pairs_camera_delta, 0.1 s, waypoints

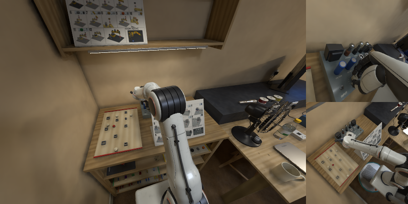R -21 64 963, 0 76 64, 68 -47 56, 14, tips 21 50 176, 34 85 178, 9 85 177, -14 61 79, -32 59 72. Base. Camera 1545, 0 -79 -61

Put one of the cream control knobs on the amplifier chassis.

position x=+0 y=+2 z=+2 rotation rx=-0.1 ry=-0.2 rz=+0.1 grip=-13 thumb thumb_x=+2 thumb_y=+28 thumb_z=-11 index index_x=-3 index_y=-14 index_z=-5 middle middle_x=-1 middle_y=-15 middle_z=-6 ring ring_x=+0 ring_y=+0 ring_z=+0 little little_x=+1 little_y=+0 little_z=+0 | base forward=+0 left=+0 turn_left=+0.0
